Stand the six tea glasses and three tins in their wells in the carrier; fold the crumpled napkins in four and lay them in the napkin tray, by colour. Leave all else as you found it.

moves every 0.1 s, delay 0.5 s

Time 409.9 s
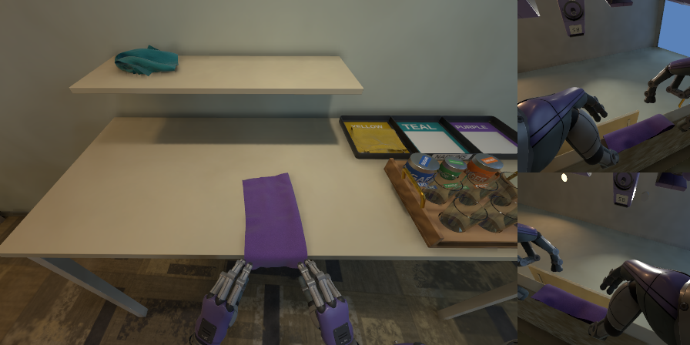C546 R523624294463509593497400508060t515509625i524585625m506584625r490540566e590589249 L490624294545509589496600492061t515491624i524415625m507415625r490459566e436601200 E500546

R499500505 L503501505
R499500505 L502500505
R498500505 L502500505
R498500505 L502500506
R498500505 L502500506
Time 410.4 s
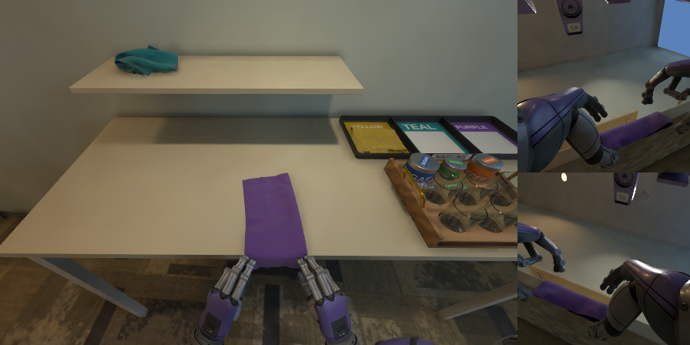C546 R523625297463509593497400508061t515508625i524585625m506585625r490540566e589589250 L492625297545509589496600492061t515491624i524415625m507415625r490459566e438602203 E500546

R498500505 L502500505
R498500505 L502500505
R498500505 L501500505
R499500506t500501500m500499500 L501500505
R499499505 L502500505
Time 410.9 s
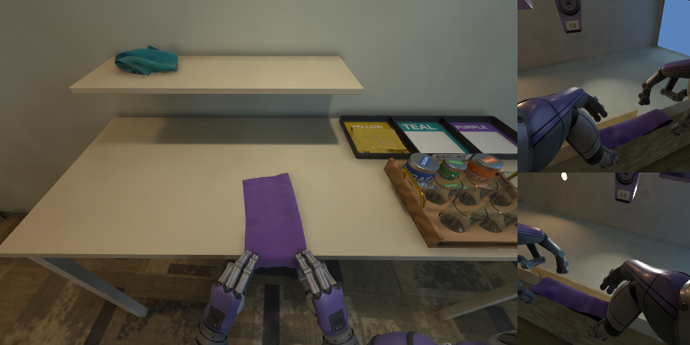C546 R522625300463509593497400508061t515508625i524585625m506585625r490540566e588589251 L493625299545509589496600492061t515491624i524415625m507415625r490459566e439603204 E500546

R499499504 L502500506
R498499504 L502500505
R498499505 L502500505t500499500i500501500
R499498502 L502498504t501498500
R500496499t501509500i500496500m500496500r500500498 L501496501t501494500i500503500m500503500r500500499
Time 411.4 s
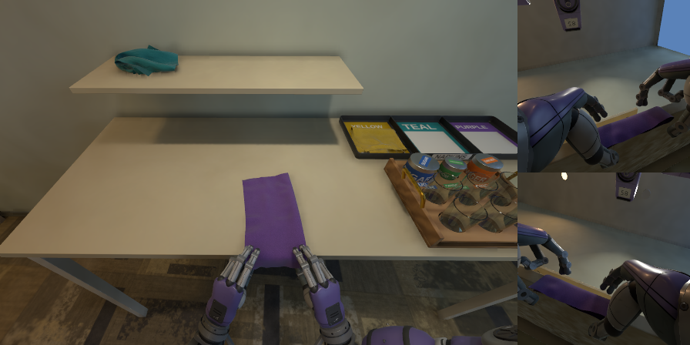C546 R521625303463509593497400508061t515509625i524585625m506585625r490540566e587589252 L494625302545509589496600492061t515491624i524415625m507415625r490459566e440604207 E500546

R501495497t500502500i500497500m500497500r500500499 L500495498t500497500r500500501
R501496496t500505500i500497500m500497500 L499496498t500497500m500502500r500501500
R500497496t500499500r500500501 L499496497t500499500i500501500r500500501
R500498495t500503500i500498500m500498500 L499497495
R501498495t501511499i500494500m500494499r500500498 L499498494t500495500i500503500m500503500r500500499
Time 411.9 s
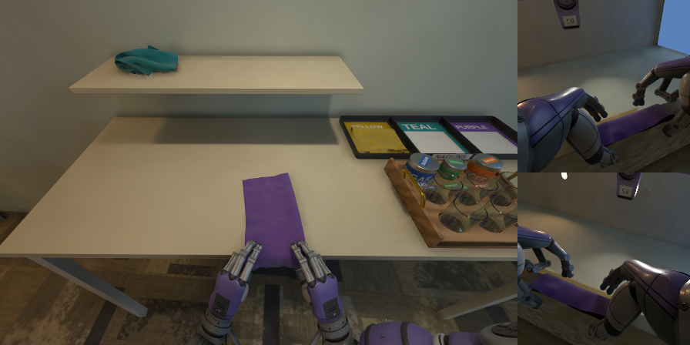C546 R521624304463509593497400508060t515509625i524585625m506584625r490540566e587589253 L495624305545509589496600492059t515490624i524416625m507415625r490459566e441604209 E500546

R502498495t500501500i500499500m500499500r500500501 L499498495t500499500r500501500
R501498495t500506499i500496499m500496499r500500499 L499498495t500497500i500505500m500505500r500501500
R501497495t500506499i500495499m500495499r500500499 L499498495t500499500i500501500m500501500r500500501
R501497496t500508499r500500497 L499497495t500494500i500502500m500502500r500499499
R501497496t499498501i500501501m500501501r500500501 L499497496t500499500i500502500m500502500r500499500
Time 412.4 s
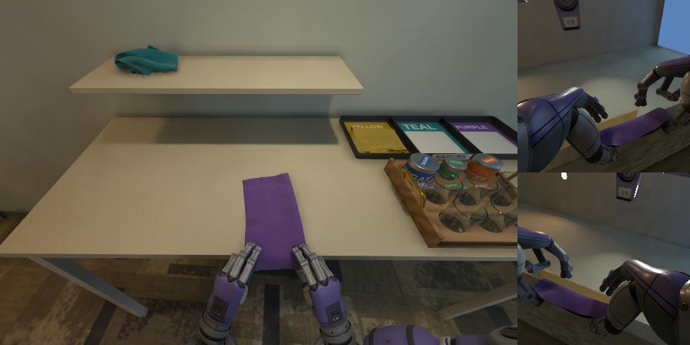C546 R521622302463509593497400508050t515515625i524580626m506580625r490540566e589588252 L495622303545509589496600492053t515486624i524419625m507418625r490460566e440604206 E500546

R501497496t499497501i500502501m500502501 L499497496t500497500i500505500m500505500
R501497496t500502500i500498500m500499500 L499496496
R501496496t500499500i500497500m500498500r500500501 L499496496t500497500i500501500m500501500
R501496496t500502500i500499500m500499500 L499497496t500492499i500503500m500502500r500500498
R501497497t500509498i500496499m500497499r500500498 L499497497t500501500i500501500m500500501r500501500
